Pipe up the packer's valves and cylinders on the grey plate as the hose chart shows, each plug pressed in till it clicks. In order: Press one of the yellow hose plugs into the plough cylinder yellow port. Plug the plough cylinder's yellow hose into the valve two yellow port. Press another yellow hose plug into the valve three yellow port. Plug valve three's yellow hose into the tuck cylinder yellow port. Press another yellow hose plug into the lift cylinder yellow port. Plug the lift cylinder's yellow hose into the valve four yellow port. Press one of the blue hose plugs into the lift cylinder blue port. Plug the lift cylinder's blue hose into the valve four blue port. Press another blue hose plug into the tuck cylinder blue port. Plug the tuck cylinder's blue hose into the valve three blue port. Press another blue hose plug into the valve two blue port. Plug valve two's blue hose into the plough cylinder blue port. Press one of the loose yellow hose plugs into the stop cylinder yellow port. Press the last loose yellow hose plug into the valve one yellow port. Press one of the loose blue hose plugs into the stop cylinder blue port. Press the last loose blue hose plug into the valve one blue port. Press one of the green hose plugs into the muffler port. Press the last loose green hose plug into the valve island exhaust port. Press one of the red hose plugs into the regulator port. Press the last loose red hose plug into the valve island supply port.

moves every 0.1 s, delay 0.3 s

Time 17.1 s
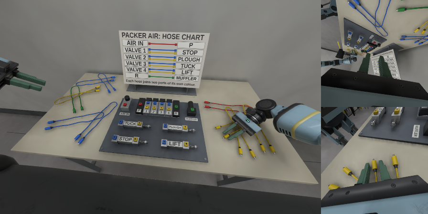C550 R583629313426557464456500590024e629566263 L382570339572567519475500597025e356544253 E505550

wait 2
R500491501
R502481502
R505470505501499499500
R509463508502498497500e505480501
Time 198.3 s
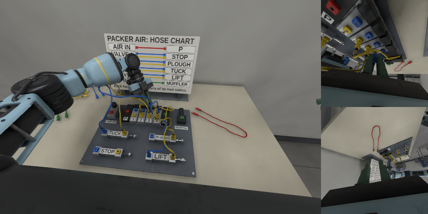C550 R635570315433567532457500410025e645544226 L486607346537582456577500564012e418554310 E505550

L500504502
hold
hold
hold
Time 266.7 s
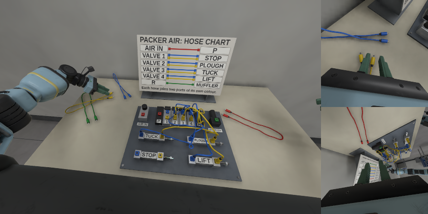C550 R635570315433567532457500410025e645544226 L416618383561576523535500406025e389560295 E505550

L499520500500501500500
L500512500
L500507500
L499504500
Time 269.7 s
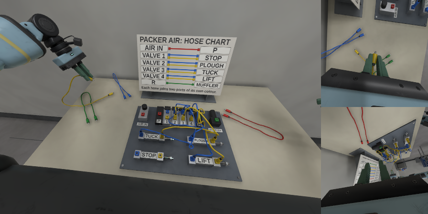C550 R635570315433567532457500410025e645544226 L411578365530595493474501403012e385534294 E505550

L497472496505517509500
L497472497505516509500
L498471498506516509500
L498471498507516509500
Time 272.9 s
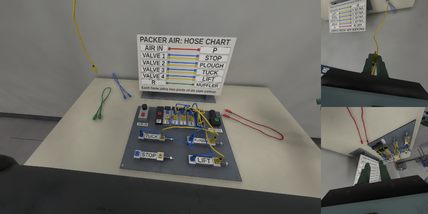C550 R635570315433567532457500410025e645544226 L411468361538565566413500550012e391495279 E505550

hold
hold
hold
hold
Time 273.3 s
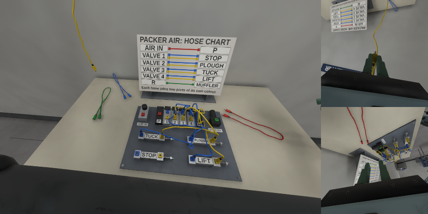C550 R635570315433567532457500410025e645544226 L411467361539564566414500550012e391494279 E505550

hold
hold
hold
hold
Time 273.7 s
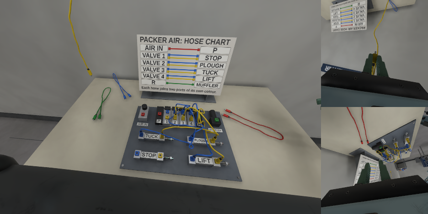C550 R635570315433567532457500410025e645544226 L411467361538564566414500550012e391494279 E505550

hold
hold
hold
hold
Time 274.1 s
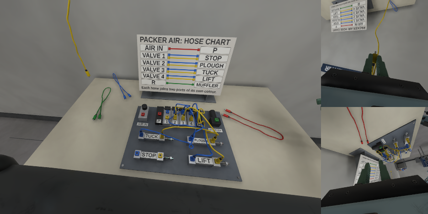C550 R635570315433567532457500410025e645544226 L411467361538564566414500550012e391494279 E505550

hold
hold
hold
hold
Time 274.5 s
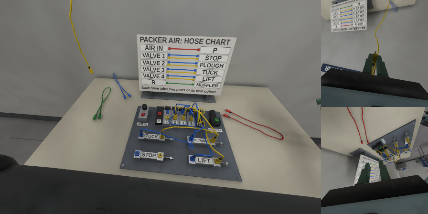C550 R635570315433567532457500410025e645544226 L411467361538564566414500550012e391494279 E505550

hold
hold
hold
hold
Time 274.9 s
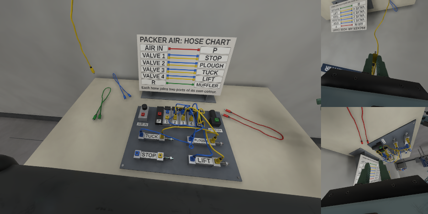C550 R635570315433567532457500410025e645544226 L411467361538564566414500550012e391494279 E505550

hold
hold
hold
hold
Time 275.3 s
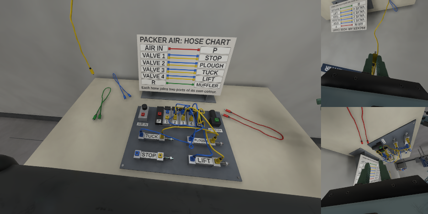C550 R635570315433567532457500410025e645544226 L411467361538564566414500550012e391494279 E505550

hold
L499504492
L499509483
L498514473501502500500
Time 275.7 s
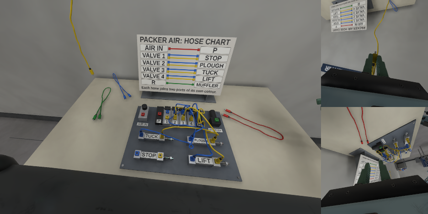C550 R635570315433567532457500410025e645544226 L411467361538564566414500550012e391494279 E505550

L499518465500505500500
L499523458499510499500e466526480
L501525454499515499500e467529476
L501525454500518500500
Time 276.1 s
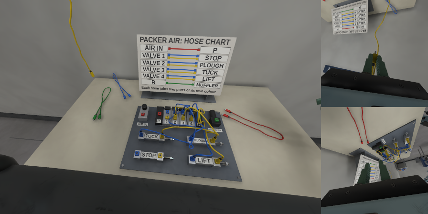C550 R635570315433567532457500410025e645544226 L411472352539564566414499552012e382500276 E505550

L501525456499519500500
L501528459499519500500
L501532461499519500500
L500538467500517500500
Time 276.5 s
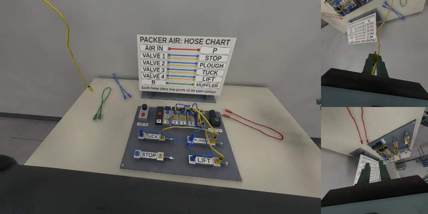C550 R635570315433567532457500410025e645544226 L411483333553564556427499569012e368513267 E505550

L499544474500513500500
L499544483499508500500
L500540491
L501533497
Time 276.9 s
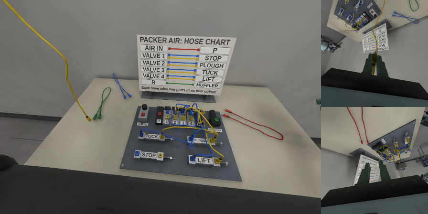C550 R635570315433567532457500410025e645544226 L412498318565564542446499584012e360526257 E505550

L500528499500500500500
L499523500
L500518500
L500515500
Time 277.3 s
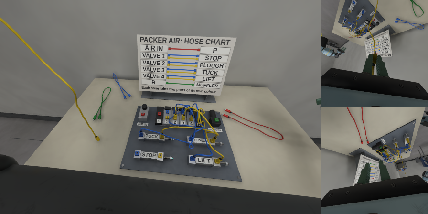C550 R635570315433567532457500410025e645544226 L412515314567564538451500587012e355535246 E505550

L500513500
L500511500
L500509500
L500506500
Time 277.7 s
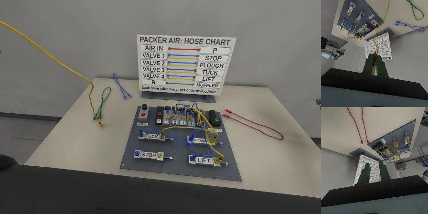C550 R635570315433567532457500410025e645544226 L412523314567564538450500587012e354539240 E505550

hold
hold
hold
hold
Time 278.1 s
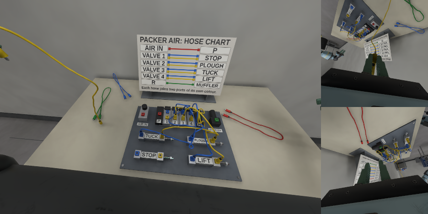C550 R635570315433567532457500410025e645544226 L412526314567564538450500587012e353540238 E505550

hold
hold
hold
hold
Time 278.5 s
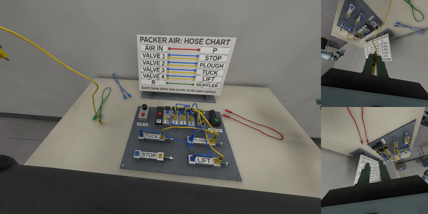C550 R635570315433567532457500410025e645544226 L412526314566564538450500587012e353540238 E505550

hold
hold
hold
hold
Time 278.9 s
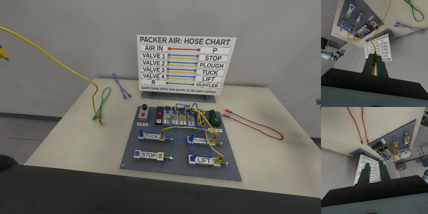C550 R635570315433567532457500410025e645544226 L412526314566564538450500587012e353540238 E505550

hold
L508504498500501500500
L517510496500502500500
L526515493500503500500
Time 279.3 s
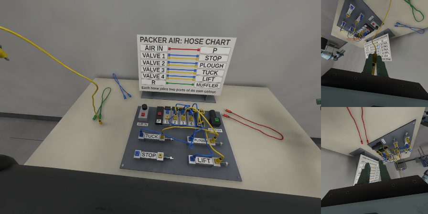C550 R635570315433567532457500410025e645544226 L412526314566564538450500587012e353540238 E505550

L533519490500504500500
L540523488500506500500
L544526487500508499500
L546527487499509499500
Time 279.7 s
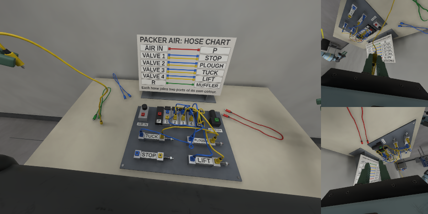C550 R635570315433567532457500410025e645544226 L420531312568564536453500589012e353540237 E505550

L546527487499510500500
L545527486500510500500
L544529486500510500500
L543531486500511500500e506497526
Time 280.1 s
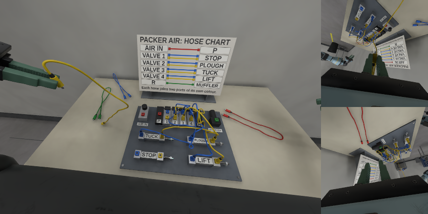C550 R635570315433567532457500410025e645544226 L440542306572564527464501593012e354540239 E505550

Re501497500 L541532487500511500500e508495528
L539534487500510500500e509498531
L536537488499510500500e511501533
L535539488500510500500e514503535
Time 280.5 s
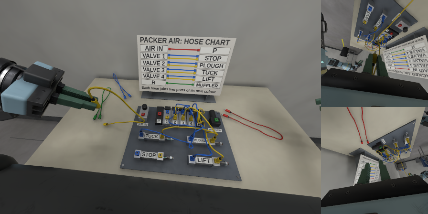C550 R635571315433567532457500410025e645544226 L459556301575565515480501598012e355540249 E505550

L532541488500509500500e517506535
L525546488500509500500e515512529
L517549488500508500500e513515522
L515549489500506500500
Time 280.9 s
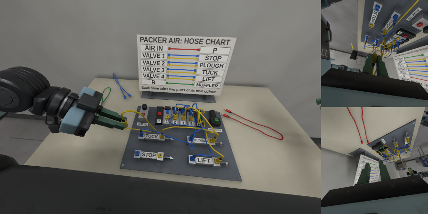C550 R635570315433567532457500410025e645544226 L475572295576565503495501600012e361539264 E505550

L517547491500505501500
L522540493500503501500
L526532495
L525524497500500500500
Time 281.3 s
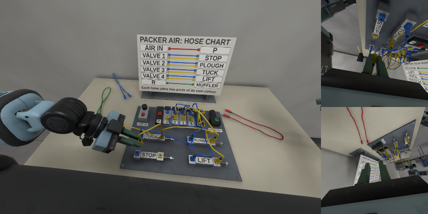C550 R635570315433567532457500410025e645544226 L484593290576565494506502600012e367546275 E505550

L521518498
L515514499
L511510499
L508507499
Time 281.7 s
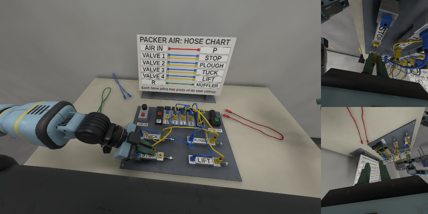C550 R635570315433567532457500410025e645544226 L496607287576565492509502600012e379556288 E505550

L506505499
hold
hold
hold
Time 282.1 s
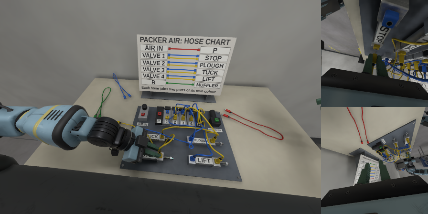C550 R635570315433567532457500410025e645544226 L499611287576565492509502600012e382559290 E505550

L500501501501500500500
L500503501502500500500
L500505501502500500500
L499506500
L499508500
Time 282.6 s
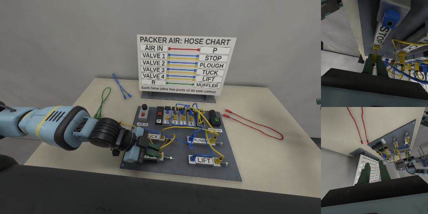C550 R635570315433567532457500410025e645544226 L500611287576565493509501600012e383560291 E505550

L499511501
L499512501
L500514501
hold
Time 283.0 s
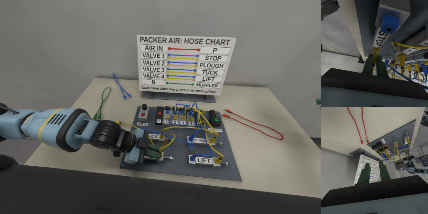C550 R635570315433567532457500410025e645544226 L500614287576564494509499600012e383562290 E505550

hold
L499507501
L499503500e503497503
L500501500
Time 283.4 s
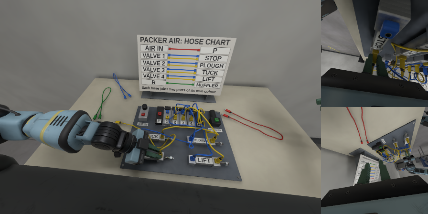C550 R635570315433567532457500410025e645544226 L500615287577563494509499600012e383563290 E505550

L500499501
hold
hold
hold
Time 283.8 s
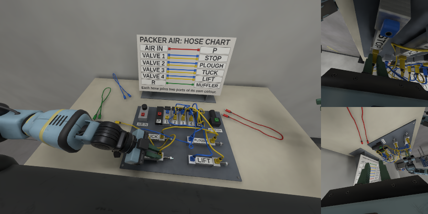C550 R635570315433567532457500410025e645544226 L500615287576565494509500600012e383562290 E505550

hold
L499500501500500500516
L499501501
hold
hold
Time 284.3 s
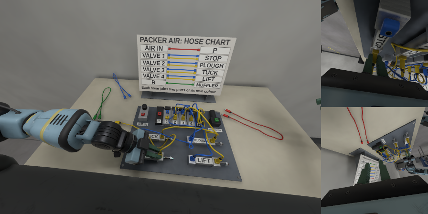C550 R635570315433567532457500410025e645544226 L500615287576565494509500600019e383562291 E505550

L499499500
L493494500
L486487500
L477480502
L469476504
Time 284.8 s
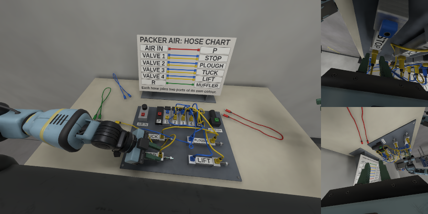C550 R635570315433567532457500410025e645544226 L500615288576565494509500600028e383562291 E505550

L464474507501500503500
L464476509501501507500
L468484512502502512500
L473494516503502516497
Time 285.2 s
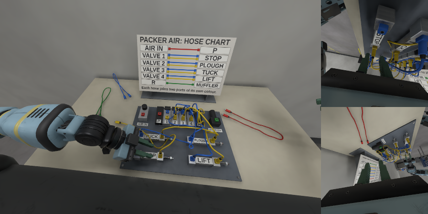C550 R635570315433567532457500410025e645544226 L490607288576565494508499600028e374553283 E505550

L478501518503502518507
L481504519503502519500e511485515
L483506519504501519500e515485518
L484507518504501519500
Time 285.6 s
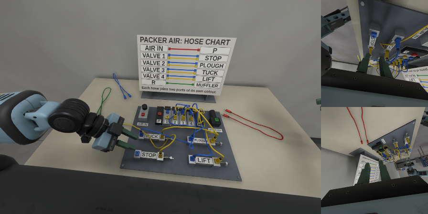C550 R635570315433567532457500410025e645544226 L475600294564577495510498599025e367545276 E505550

L485507517504502519500
L486507517503502519500
L486506517504502519500
L486506516504501518500
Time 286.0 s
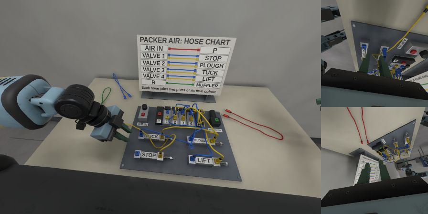C550 R635570315433567532457500410025e645544226 L468602301540592498514496599025e372539282 E505550

L486506516504501518500e523489518
L486505516503502519500e523489518
L486504516503502519500e524491517
L486504516504501518500e524491515
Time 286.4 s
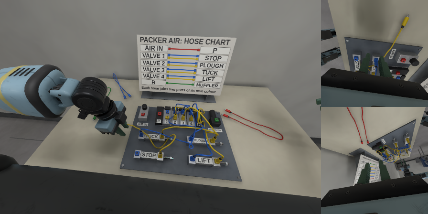C550 R635570315433567532457500410025e645544226 L461605309513599502517495598025e380535290 E505550

L485505516504501518500
L485504518504502518500
L485504518503502518500
L485503518503502518500
